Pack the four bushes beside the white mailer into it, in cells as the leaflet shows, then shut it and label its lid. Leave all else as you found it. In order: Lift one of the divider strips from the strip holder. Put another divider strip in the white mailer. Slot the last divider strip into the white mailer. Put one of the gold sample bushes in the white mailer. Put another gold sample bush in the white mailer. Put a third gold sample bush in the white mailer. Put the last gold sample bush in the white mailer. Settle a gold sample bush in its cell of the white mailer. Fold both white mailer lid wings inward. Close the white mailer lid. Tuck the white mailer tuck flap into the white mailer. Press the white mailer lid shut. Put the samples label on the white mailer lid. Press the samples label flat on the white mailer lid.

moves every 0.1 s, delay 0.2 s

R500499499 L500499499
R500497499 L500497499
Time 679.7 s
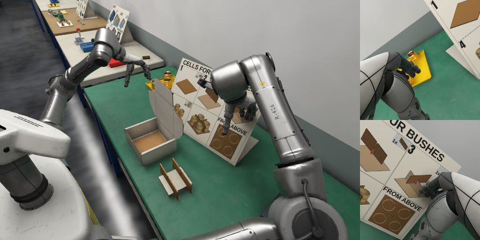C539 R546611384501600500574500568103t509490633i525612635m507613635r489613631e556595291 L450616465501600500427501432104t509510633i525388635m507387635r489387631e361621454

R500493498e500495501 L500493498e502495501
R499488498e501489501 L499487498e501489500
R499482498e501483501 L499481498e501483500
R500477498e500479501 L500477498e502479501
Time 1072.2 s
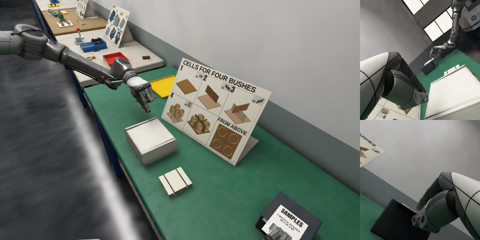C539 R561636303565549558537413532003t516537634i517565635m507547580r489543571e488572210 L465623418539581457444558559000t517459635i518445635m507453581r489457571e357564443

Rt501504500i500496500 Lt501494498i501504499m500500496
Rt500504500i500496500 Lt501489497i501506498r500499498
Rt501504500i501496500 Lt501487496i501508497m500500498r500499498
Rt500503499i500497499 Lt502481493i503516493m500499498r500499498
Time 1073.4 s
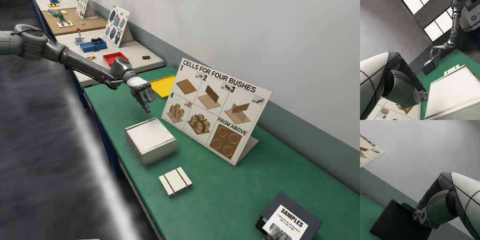C539 R561636303565549558537413532000t518545634i518559635m507547575r489544567e488571210 L465623418539581457444558559000t517457635i518446635m507453572r489455563e357564443

R491479493t500509497m500500497r500501497 Lt504470485
R490472493500500500500t500509497m500500497r500501497 Lt504470485m500500498r499499499
R488468494t500509497m500500497r500501498 Lt504470485m500500499
R486467498t500509497m500501498 Lt504470485r500499499
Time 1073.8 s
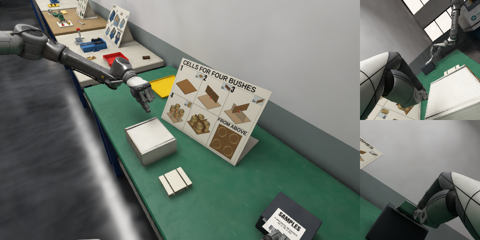C539 R558630301566549557538413532000t518546633i518558635m507547571r489544563e488565207 L465623418539581457444558559000t517456634i518446635m507452569r489454561e357564443

R480472507t500509497i502489496m500501498r500502499 Lt503470485
R472480521501501499500t500509497 Lt503470486
R467488532t500509497 Lt503470486
R466493536501502499500t500509497e504521509 Lt504470485
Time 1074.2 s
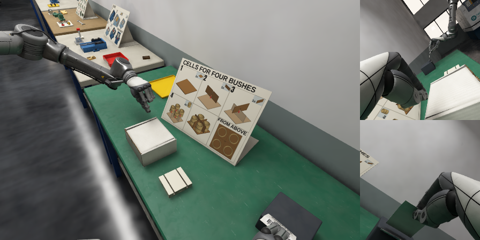C539 R552618300565550557538413532000t518546634i518558635m507548568r489546561e489552204 L465623418539581457444558559000t518456634i518446635m507452568r489453560e357564443

R466495537t500509497 Lt504470485
R465495537501501499500t500509497 Lt504470485
R465495537501501499500t500509497 Lt504470485
R465495536t500509496 Lt504470485
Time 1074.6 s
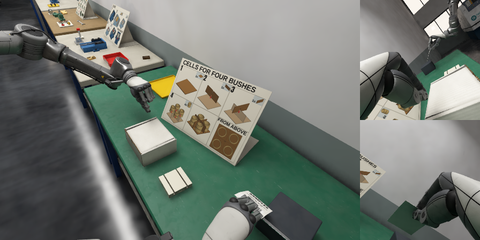C539 R539615314568549555538413530000t518546634i518558635m507549568r489547560e490558207 L465623418539581457444558559000t518456634i518446635m507452568r489453560e357564442

R466495536500501499500t500509496 Lt504470485
R465495536t500509497 Lt504470485
R465496536501501499500t500509497 Lt504470485
R464497536t500509497 Lt504470485
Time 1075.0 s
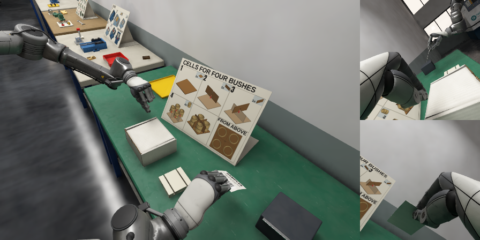C539 R527613328569547554537412529000t518546633i518558635m507549568r489547560e490574213 L465623418539581457444558559000t518456634i518446635m507452568r489453560e357564443

R465498536501501499500t500509497 Lt504470485
R465499537501501499500t500509497 Lt504470485
R464500538501501499500t500509497 Lt504470485
R465502537t500509497 Lt504470485
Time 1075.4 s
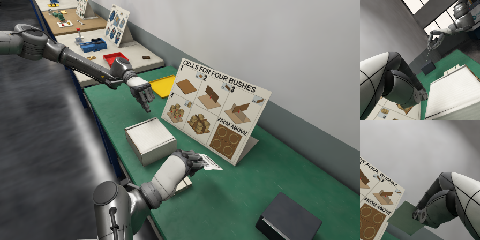C539 R511612345571546553537411527000t518546634i518558635m507549568r489547560e488592225 L465623418539581457444558559000t518456634i518446635m507452568r489453560e357564443

R465504536501501500500t500509497 Lt504470485m500500499
R465504536501501499500t500509497e483533544 Lt504470485
R466504536501501499500t500509497 Lt504470485
R466504536t500509497 Lt504470485
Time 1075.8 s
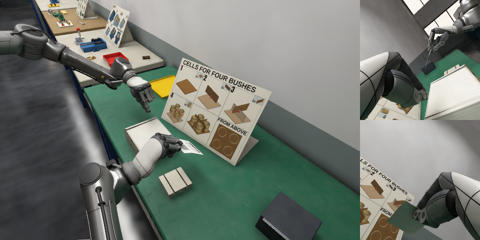C539 R497613361573545552537411526000t518546634i518558635m507549568r489547560e481610241 L465623418539581457444558559000t518456634i518446635m507452568r489453560e357564443

R466504536500501500500t500509497 Lt504470485
R466504536501501499500t500509496 Lt504470485
R466504536501501499500t500509496 Lt504470485
R466504535501501499500t500509497e476513544 Lt504470485
